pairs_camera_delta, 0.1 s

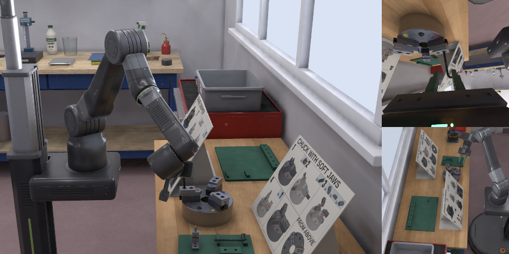R -30 140 1473, 18 21 96, -97 -10 20, 30. Base. Camera 805, 1 -94 -33

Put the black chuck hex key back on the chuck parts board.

position x=+0 y=+20 z=+9 rotation rx=+0.6 ry=-0.2 rz=-1.2 | base forward=+0 left=+0 turn_left=+0.0
